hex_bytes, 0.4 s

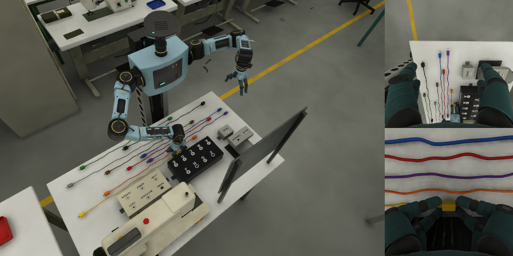R -16 1290 686, 0 100 0, 79 0 61, 21, tips 19 -19 109, 19 19 109, -19 20 132, -19 -20 131. L 318 1030 1004, 0 100 0, 61 0 -79, 112, tips 19 66 131, 19 -66 131, -19 -66 131, -19 66 131. Base. Camera 1306, 5 83 56, 100 -6 0

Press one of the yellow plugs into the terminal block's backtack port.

83E7FA7EC800800800CEC8008008008008008008007E47EE800800800800800800800800800000800800800800800800800800800800800800800800800
